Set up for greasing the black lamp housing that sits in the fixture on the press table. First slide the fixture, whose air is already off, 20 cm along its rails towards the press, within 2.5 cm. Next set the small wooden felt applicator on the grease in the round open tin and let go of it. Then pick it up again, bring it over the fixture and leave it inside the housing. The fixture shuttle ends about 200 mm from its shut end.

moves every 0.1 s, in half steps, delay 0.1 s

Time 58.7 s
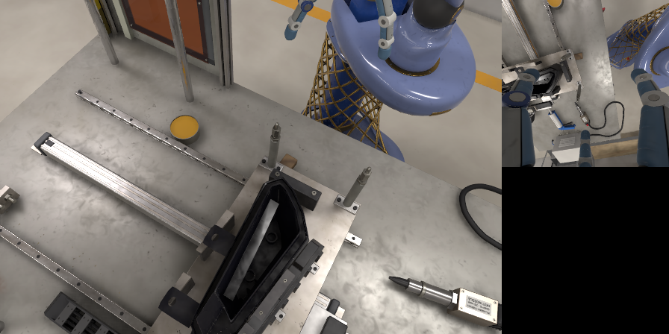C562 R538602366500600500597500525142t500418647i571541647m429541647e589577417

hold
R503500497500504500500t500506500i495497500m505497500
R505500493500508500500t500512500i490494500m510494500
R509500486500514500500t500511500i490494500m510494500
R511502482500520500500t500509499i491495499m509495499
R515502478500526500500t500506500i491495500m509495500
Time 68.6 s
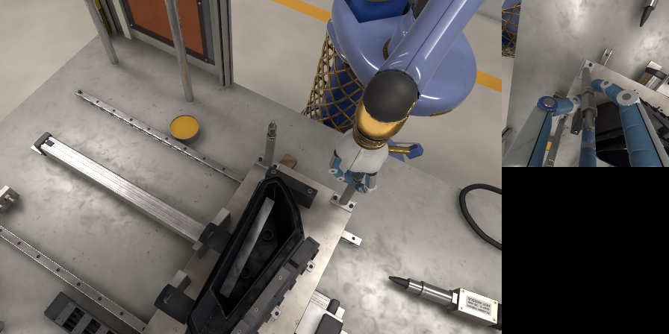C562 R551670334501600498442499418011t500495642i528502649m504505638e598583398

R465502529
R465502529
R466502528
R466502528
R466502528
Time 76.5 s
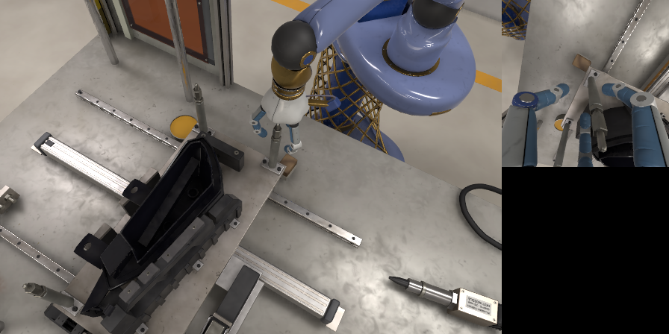C562 R520671362500600499442499418057t500464647i532519647m468518647e586583405

R528504534497500503500
R530510533498500504500
R531514528498500504500
R529518523497500506500
R528526515495500507500
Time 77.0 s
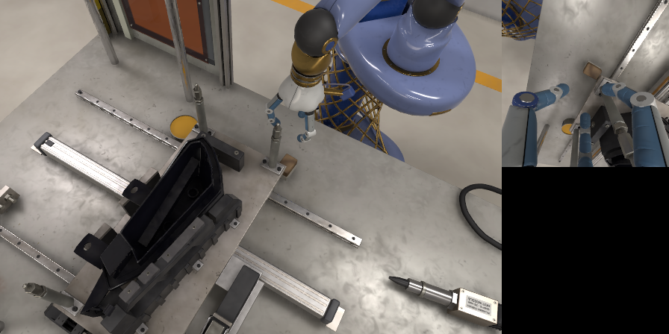C562 R528674370495600496442494418057t500464647i532518647m468518647e593577413

R525532510495500507500
R518536502495500507500
R513540499497500506500
R507544499497500506500
R504544499
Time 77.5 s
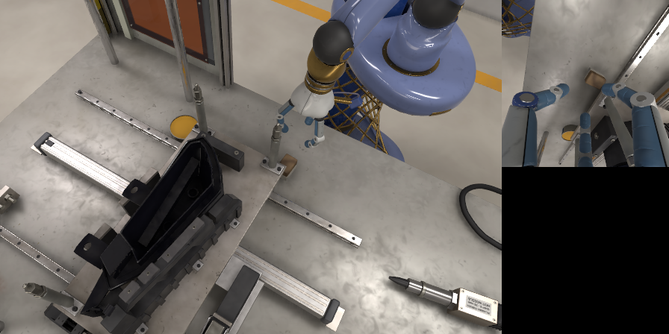C562 R533685370489599492443488419057t500464647i532518647m468518647e595576413

R501542499
R499540496
R497536494
R497530494
R499522496
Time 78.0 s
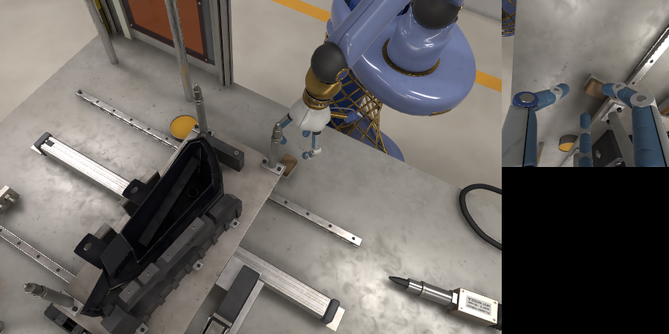C562 R533695369489599492443487419057t500464647i532518647m468518647e591580408

R499514496
R499508499
hold
hold
hold
R499504499
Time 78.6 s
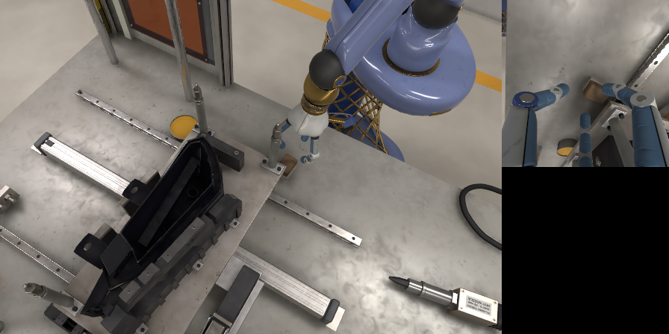C562 R532698369489599492443487419057t500464647i532518647m468518647e590581407

R497510497
R493516495
R492520494
R493522493
R496524493
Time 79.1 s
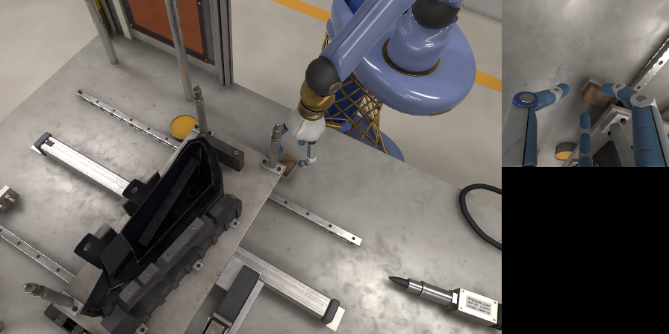C562 R531702367489599492443487419057t500464647i532518647m468518647e587584404

R496526496
R497524497
R500520497
R500518497
R499514499
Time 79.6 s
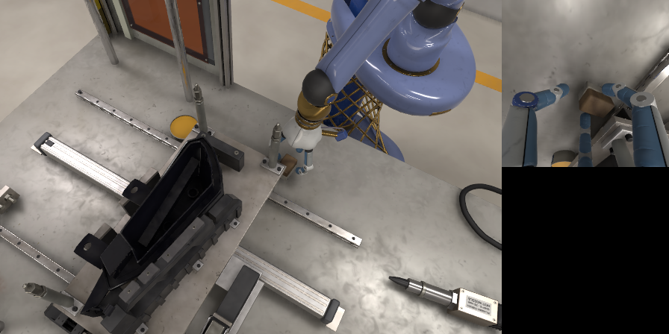C562 R530709366489599492443487419057t500464647i532518647m468518647e584587401

R500508500
R500504500
hold
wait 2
Rt500505500i495497500m505498500
hold
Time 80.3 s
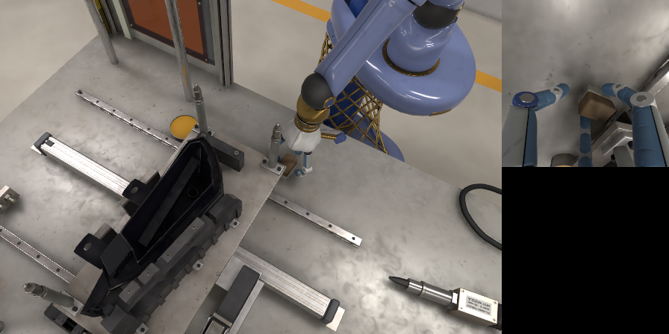C562 R530710366489599492443487419057t500464647i532518647m469518647e583587400

Rt500505500i495497500m505498500
Rt500505500i495497500m505497500
Rt500505500i495497500m504497500
Rt500505500i495497500m505497500
Rt500505500i499500500m501500500
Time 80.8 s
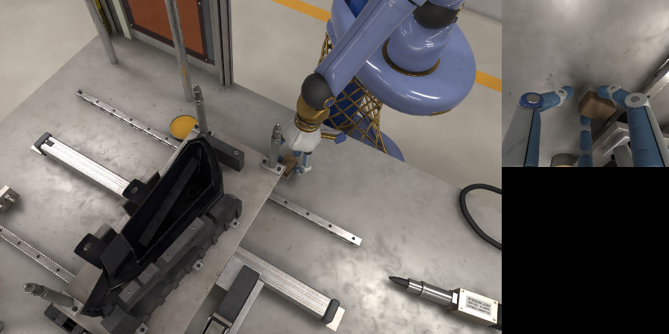C562 R530710366489599492443487419040t500473647i524514647m475514647e583587400

Rt500505500
Rt500505500
Rt500505500
Rt500505500
Rt500505500
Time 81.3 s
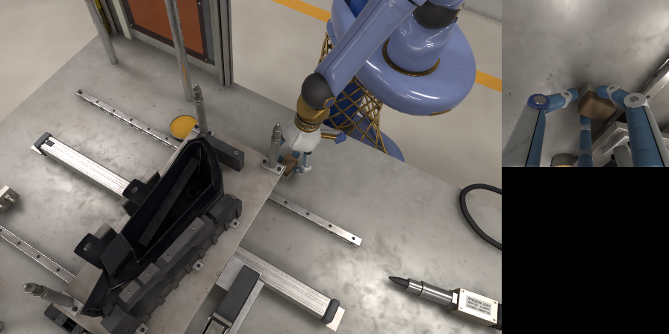C562 R530710366489599492443487419035t500481647i525514647m475514647e583587400

Rt500505500
Rt500505500
Rt500505500
Rt500505500
Rt500502499i498499499m502499499
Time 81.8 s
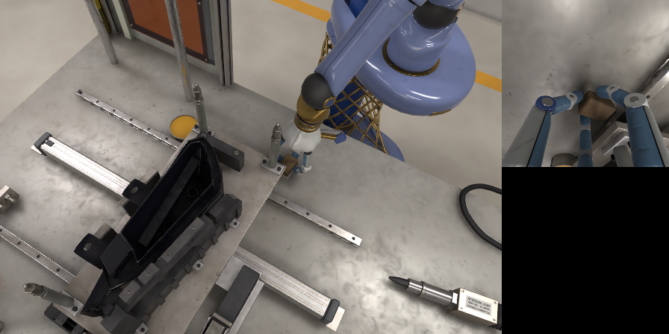C562 R530710366489599492443487419030t500488647i525514647m475514647e583587400

Rt500503498i493496498m506496498
Rt500505497i489493496m511494496
Rt500507496i487493495m513493495
Rt500507496
hold
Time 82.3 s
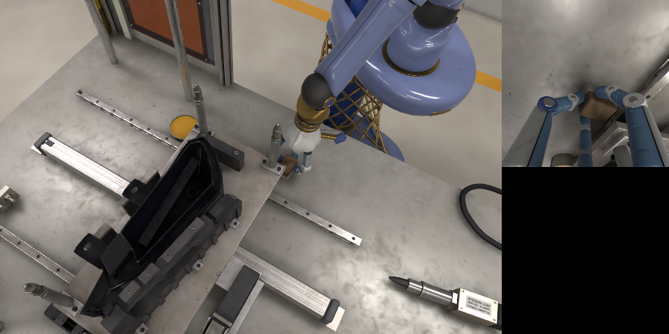C562 R530710366489599492443487419026t500490646i523512647m477513646e583587400

hold
R504496504
R507494510t500506497
R509490516
R509484519
